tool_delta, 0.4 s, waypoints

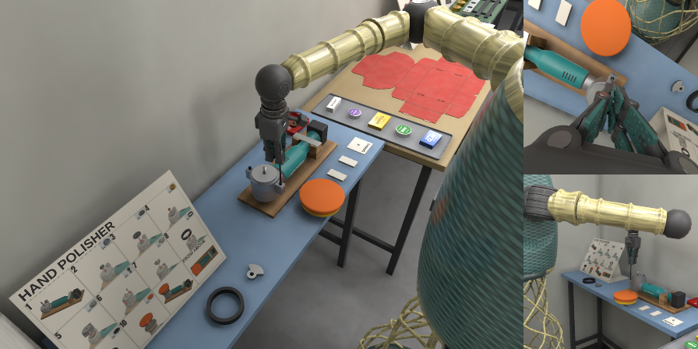R 9 725 799, 1 100 -1, -40 0 -92, 4. Base. Camera 929, -3 71 71, 100 4 0

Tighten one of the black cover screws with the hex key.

R502506503500500447496
